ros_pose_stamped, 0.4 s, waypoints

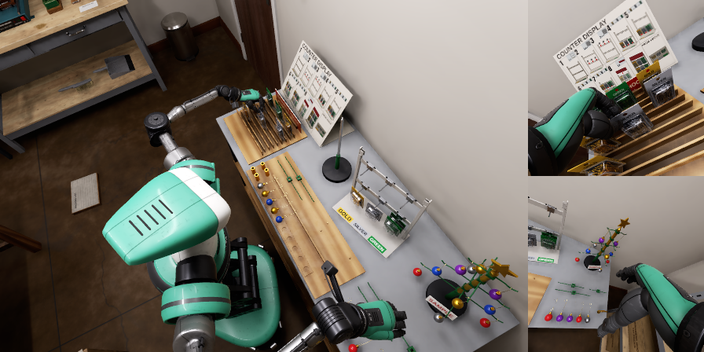R 506 -309 433, 0 0 -100, 100 0 0, 96, tips 15 -12 123, 21 106 124, 4 106 125, -13 107 122, -28 104 102. L 306 687 113, 21 -7 -97, -93 -31 -18, 0, tips 15 -41 124, 24 -53 125, 6 -53 124, -10 -40 58, -21 -40 53. Base. Camera 354 -392 1301, -5 51 -86, 98 -12 -13
right_pose: {position: {x: 0.5059, y: -0.3091, z: 0.4335}, orientation: {x: 0.707, y: 0.707, z: 0.000, w: 0.001}}
right_gripper: {position: 0.0960}
right_thumb: {thumb_x: 0.0149, thumb_y: -0.0120, thumb_z: 0.1231}
right_index: {index_x: 0.0211, index_y: 0.1056, index_z: 0.1242}
right_middle: {middle_x: 0.0039, middle_y: 0.1063, middle_z: 0.1253}
right_ring: {ring_x: -0.0125, ring_y: 0.1067, ring_z: 0.1216}
right_little: {little_x: -0.0282, little_y: 0.1044, little_z: 0.1022}
left_pose: {position: {x: 0.3057, y: 0.6869, z: 0.1134}, orientation: {x: -0.801, y: 0.588, z: -0.107, w: 0.035}}
left_gripper: {position: 0.0000}
left_thumb: {thumb_x: 0.0150, thumb_y: -0.0412, thumb_z: 0.1239}
left_index: {index_x: 0.0236, index_y: -0.0527, index_z: 0.1252}
left_middle: {middle_x: 0.0056, middle_y: -0.0527, middle_z: 0.1244}
left_ring: {ring_x: -0.0095, ring_y: -0.0404, ring_z: 0.0584}
left_little: {little_x: -0.0212, little_y: -0.0401, little_z: 0.0531}
base: {forward: 0.0000, left: 0.0000, turn_left: 0.000}

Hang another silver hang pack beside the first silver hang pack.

right_pose: {position: {x: 0.5060, y: -0.3093, z: 0.4325}, orientation: {x: 0.707, y: 0.707, z: 0.000, w: 0.000}}
left_pose: {position: {x: 0.3057, y: 0.6869, z: 0.1274}, orientation: {x: -0.803, y: 0.586, z: -0.105, w: 0.042}}
left_thumb: {thumb_x: 0.0170, thumb_y: -0.0539, thumb_z: 0.1194}
left_index: {index_x: 0.0220, index_y: -0.0447, index_z: 0.1217}
left_middle: {middle_x: 0.0053, middle_y: -0.0468, middle_z: 0.1215}
left_ring: {ring_x: -0.0095, ring_y: -0.0411, ring_z: 0.0569}
left_little: {little_x: -0.0211, little_y: -0.0406, little_z: 0.0522}
base: {forward: 0.0001, left: 0.0000, turn_left: -0.001}
